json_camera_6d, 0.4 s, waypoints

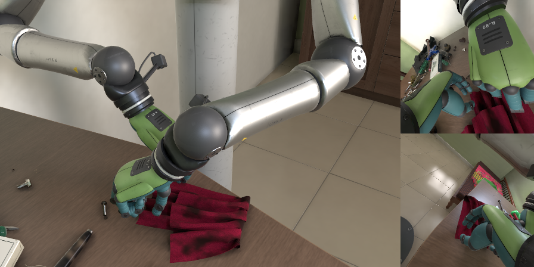R -50 70 838, 2 81 58, 83 31 -46, 21, tips 15 29 124, 24 64 125, 7 65 125, -10 40 66, -22 39 60. L -93 128 758, 4 76 65, 98 9 -15, 21, tips 15 -29 124, 24 -64 125, 6 -65 125, -10 -41 66, -21 -39 60. Camera 577, -1 -82 -58
{"right": {"position": [-0.050, 0.070, 0.838], "rotation": [0.555, -0.491, 0.672, 0.832, 0.311, -0.460], "gripper": 0.021, "thumb": [0.015, 0.029, 0.124], "index": [0.024, 0.064, 0.125], "middle": [0.007, 0.065, 0.125], "ring": [-0.010, 0.040, 0.066], "little": [-0.022, 0.039, 0.060]}, "left": {"position": [-0.093, 0.128, 0.758], "rotation": [0.172, -0.649, 0.741, 0.984, 0.086, -0.153], "gripper": 0.021, "thumb": [0.015, -0.029, 0.124], "index": [0.024, -0.064, 0.125], "middle": [0.006, -0.065, 0.125], "ring": [-0.010, -0.041, 0.066], "little": [-0.021, -0.039, 0.060]}}

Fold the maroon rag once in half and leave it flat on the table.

{"right": {"position": [-0.051, 0.090, 0.852], "rotation": [0.555, -0.490, 0.672, 0.831, 0.310, -0.461], "gripper": 0.021, "thumb": [0.015, 0.029, 0.124], "index": [0.024, 0.065, 0.125], "middle": [0.006, 0.065, 0.125], "ring": [-0.010, 0.041, 0.066], "little": [-0.021, 0.039, 0.060]}, "left": {"position": [-0.093, 0.147, 0.777], "rotation": [0.174, -0.617, 0.768, 0.984, 0.089, -0.152], "gripper": 0.021, "thumb": [0.015, -0.029, 0.124], "index": [0.024, -0.064, 0.125], "middle": [0.006, -0.065, 0.125], "ring": [-0.010, -0.040, 0.066], "little": [-0.021, -0.039, 0.059]}}
